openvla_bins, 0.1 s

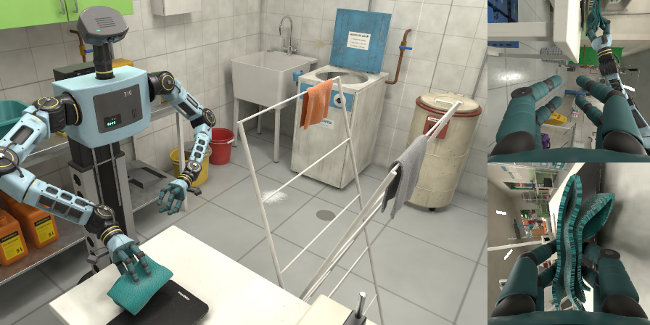R -277 305 1039, 65 63 -43, -25 71 66, 9, tips 18 -13 132, 19 12 132, -19 12 131, -19 -13 132. L -288 164 1422, -35 59 -73, -4 -79 -61, 20, tips 19 18 131, 19 -18 131, -19 -18 131, -19 18 131. Camera 1701, 2 -88 -48

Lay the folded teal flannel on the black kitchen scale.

127 130 126 128 128 128 0 128 128 128 128 128 128 128 128 128 128 128 128 128 128 128 128 128 128 44 128 128 128 128 128 128 128 128 128 128 128 128
